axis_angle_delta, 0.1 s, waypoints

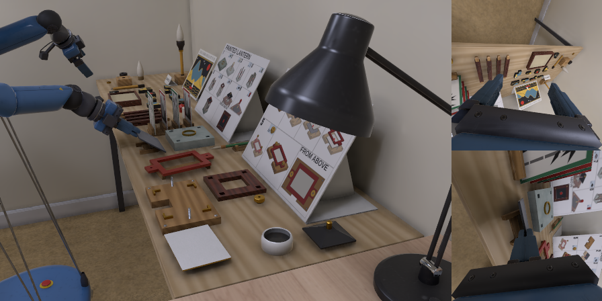R 463 48 66, 79 9 -60, 60 7 80, 4. L 313 363 237, 35 59 -73, -23 81 54, 94. Base. Camera 443 -1344 541, 21 90 -37, 97 -23 -3

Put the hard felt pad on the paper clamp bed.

right position: -0.1 -0.3 4.4; rotation: -0.07 0.98 0.18 0.5; gripper: 0.6
left position: 0.0 0.0 0.0; rotation: -0.64 0.75 0.18 0.6
base: 0.0 0.0 0.0
